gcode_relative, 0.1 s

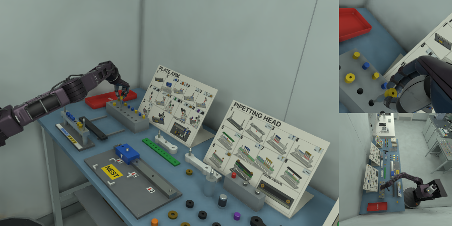R 675 -119 137, 0 0 -100, 100 5 0, 10, tips 13 27 104, 21 49 105, 5 50 105, -8 34 50, -18 34 46. Base. Camera -198 -1293 800, 65 61 -45, 71 -70 7

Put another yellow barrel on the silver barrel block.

G91 G1 X0.0 Y0.0 Z0.0 A0.0 B0.0 C0.0 S0.0
